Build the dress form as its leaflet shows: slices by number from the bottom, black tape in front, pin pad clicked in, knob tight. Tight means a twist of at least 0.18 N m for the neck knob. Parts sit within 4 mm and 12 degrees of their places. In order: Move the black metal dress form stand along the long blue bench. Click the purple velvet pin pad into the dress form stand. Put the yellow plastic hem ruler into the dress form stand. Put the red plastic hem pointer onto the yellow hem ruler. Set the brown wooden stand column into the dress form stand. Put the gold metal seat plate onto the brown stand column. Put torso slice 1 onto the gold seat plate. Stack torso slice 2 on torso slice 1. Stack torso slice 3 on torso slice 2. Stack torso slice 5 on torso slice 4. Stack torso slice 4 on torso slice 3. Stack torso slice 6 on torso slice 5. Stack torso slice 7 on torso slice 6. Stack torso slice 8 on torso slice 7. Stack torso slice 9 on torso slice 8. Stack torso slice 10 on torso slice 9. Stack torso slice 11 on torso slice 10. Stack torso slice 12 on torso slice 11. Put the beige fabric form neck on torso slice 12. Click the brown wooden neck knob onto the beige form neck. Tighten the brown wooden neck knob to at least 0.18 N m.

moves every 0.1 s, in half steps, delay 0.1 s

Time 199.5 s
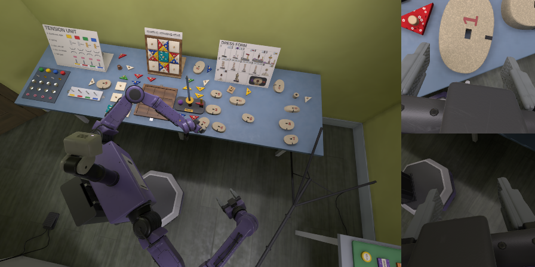C569 R530773271464571561586500551073e488742181 L496818389532586539577501436094e413724392

L530538544530500473500
L519546529521502480500
L511550518512502488500
L504540510
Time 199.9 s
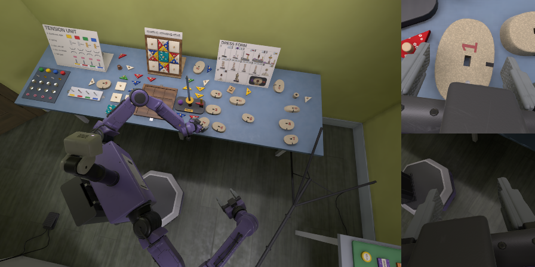C569 R530773271464571561586500551073e488742181 L500823395542575551577501436094e417729390

hold
L500510500
hold
hold
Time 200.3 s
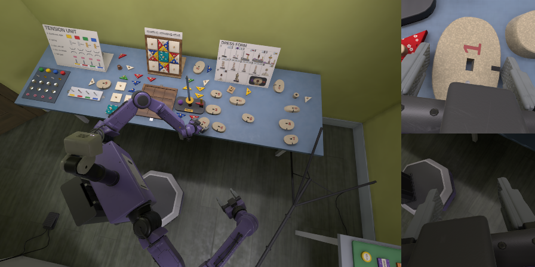C569 R530773271464571561586500551073e488742181 L501829397545571554576500436094e418733390

L500500500500500500460
L500500500500500500460
L500500500500500500460
L500500500500500500490
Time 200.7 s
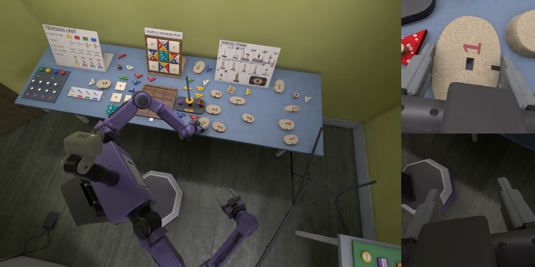C569 R530773271464571561586500551073e488742181 L501829397545571554576500436082e419733390

L500496500500500500490
L500476500500500500490
L500454500
L500436500
L500434498
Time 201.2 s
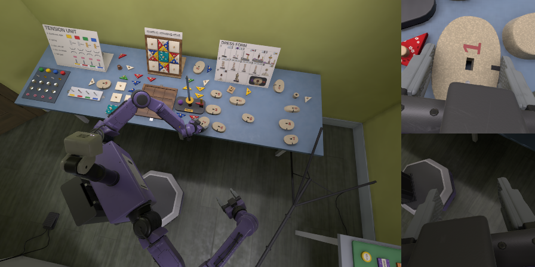C569 R530773271464571561586500551073e488742181 L501826397545571554576500435082e418731390

L500450498
hold
L500488500
hold
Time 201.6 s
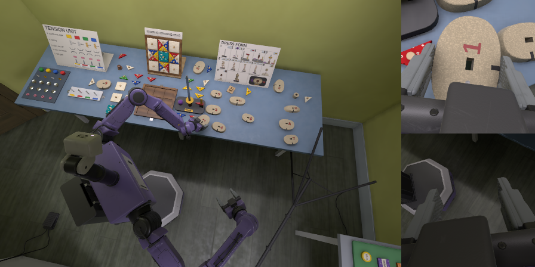C569 R530773271464571561586500551073e488742181 L501818397545571554576500435082e416726390

hold
hold
L493468507500504500500e478484514
L488436514500510500500
L484400523500514500500
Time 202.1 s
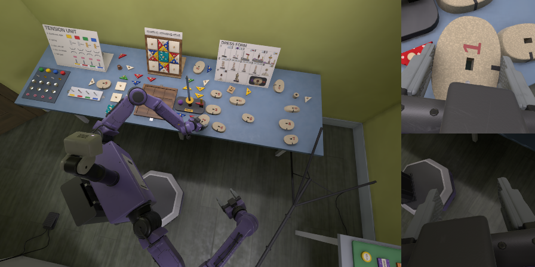C569 R530773271464571561586500551073e488742181 L501816397546571554576500435082e415725390

L478378528500518500500
L477366530500520500500e407430528
L477360532500522500500e401436525
L477358532500522500500e398444522
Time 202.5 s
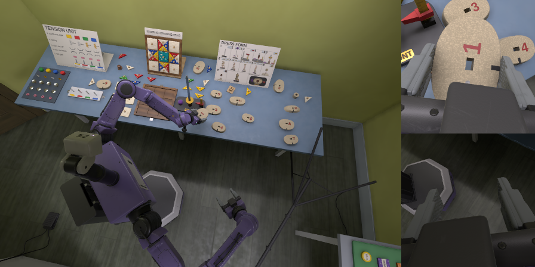C569 R530773271464571561586500551073e488742181 L498798401551571549569500428082e404715395

L477358532500522500500e399450515
L475356533500522500500e401460513
L475356531500522500500e404468510
L477354530500522500500e412478507
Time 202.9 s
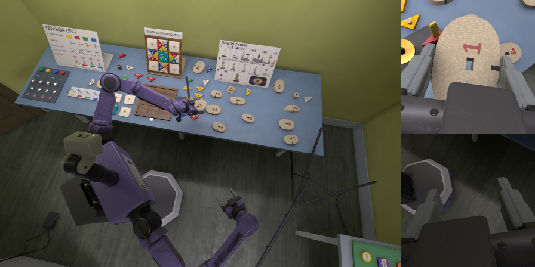C569 R530773271464571561586500551073e488742181 L494777406556571543561500420082e389707398

L477356530500522500500e422484505
L477356532500522500500e430490504
L477354532500522500500e440494502
L475356533500522500500e448500503
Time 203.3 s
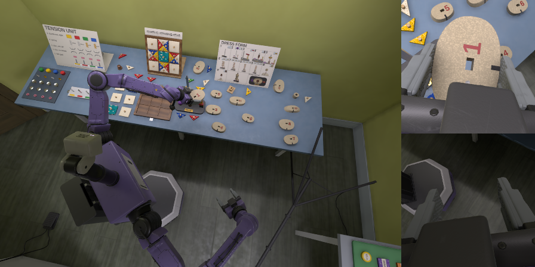C569 R530773271464571561586500551073e488742181 L490755411561571536551500414082e376704399

L472358535500526500500
L465368543500532500500
L456382552500538500500
L448410564500544500500
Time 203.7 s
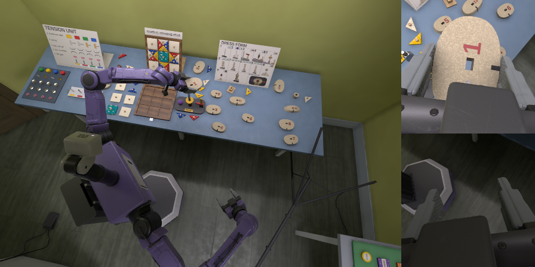C569 R530773271464571561586500551073e488742181 L486734416565571527538500408082e368704399

L443440569500548500500
L440474573500552500500
L440500573500552500500
L443516571502552500500
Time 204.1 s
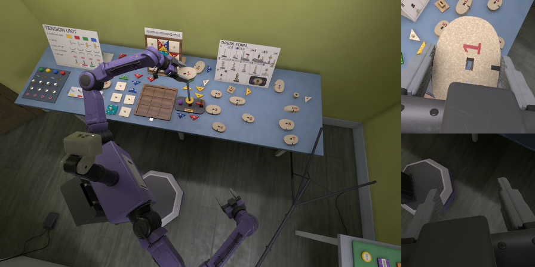C569 R530773271464571561586500551073e488742181 L477724426569571510514500401082e362710401

L453528567502550500500
L484536549502542500500
L520542531500530502500e544520511
L550542510
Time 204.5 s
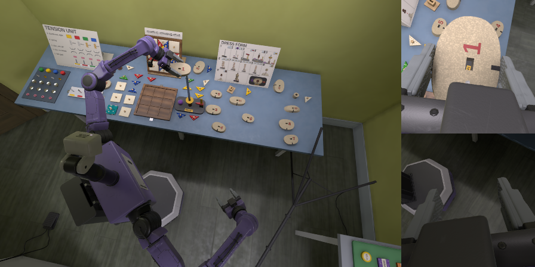C569 R529773271464571561586500551073e488742181 L471728436570571492488501401082e361716404

L564538497
L552528493502502500500
hold
hold
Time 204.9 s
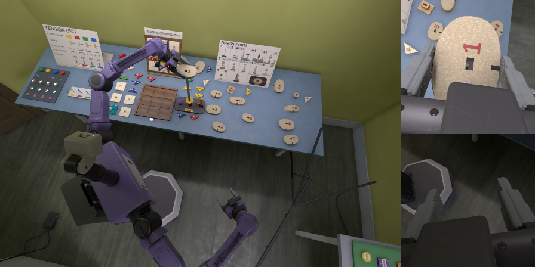C569 R530773271464571561586500551073e488742181 L479734436568572489483500401082e369717405

hold
hold
hold
L504514497498500498500
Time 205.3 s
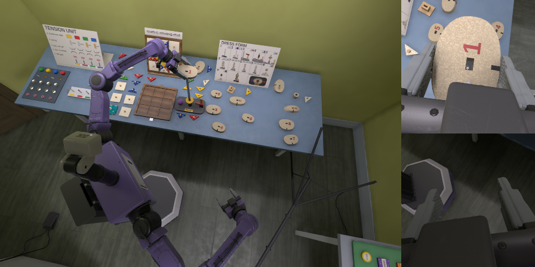C569 R530773271464571561586500551073e488742181 L480735436569572489483501401082e370717405

L504528497497500496500
L502538498
L500538500
L500526500
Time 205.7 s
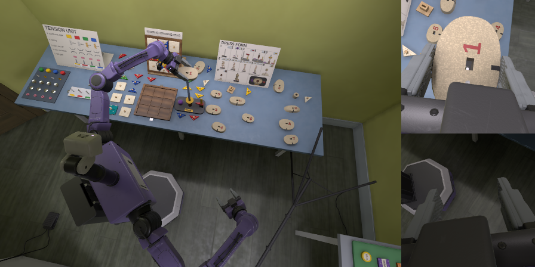C569 R530773271464571561586500551073e488742181 L480738436570571489484500401082e369718406

hold
hold
L500502500
hold
hold
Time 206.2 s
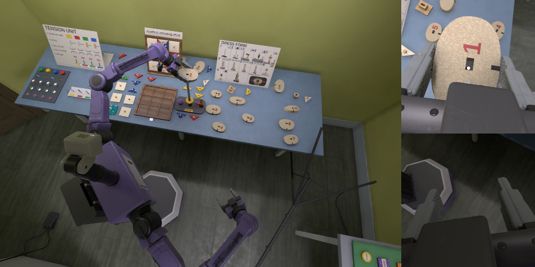C569 R530773271464571561586500551073e488742181 L481741436570571488483500401082e368719406

hold
L500518500
L500536500
L500552500
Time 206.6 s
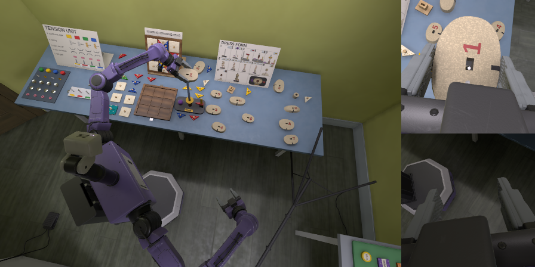C569 R530773271464571561586500551073e488742181 L481741436570570488483500401082e368720406

L502564500
L504584499
L504598499
L504614499
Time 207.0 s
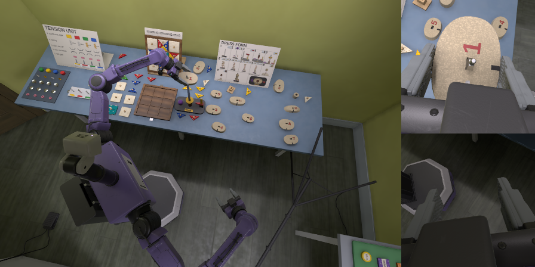C569 R529772271464571561586500551073e488742181 L480749436570570488483500401082e367722407

L504624499
L504628499e495544509
L504630499
L504630499
